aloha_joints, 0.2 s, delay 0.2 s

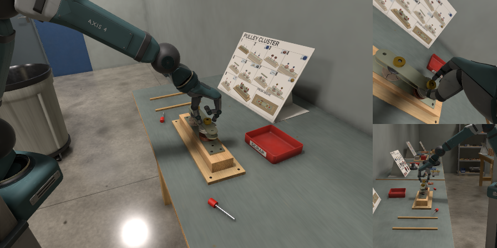R joints 64 19 106 18 0, 323 -507 130, 0 1 -100, 43 -90 -1, 17, tips 15 24 124, 15 69 125, 7 43 74. Torso joints 580. Base. Camera -323 -593 505, 84 20 -51, 19 -98 -7
[1.119, 0.335, 1.846, 0.320, 0.006, 0.18, 0.015, 0.024, 0.124, 0.015, 0.069, 0.125, 0.007, 0.043, 0.074, 0.580, 0.000, 0.000, 0.000]

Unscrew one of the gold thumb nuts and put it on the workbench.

[1.119, 0.329, 1.853, 0.313, 0.002, 0.17, 0.015, 0.027, 0.124, 0.015, 0.067, 0.125, 0.006, 0.043, 0.074, 0.580, 0.000, 0.000, 0.000]
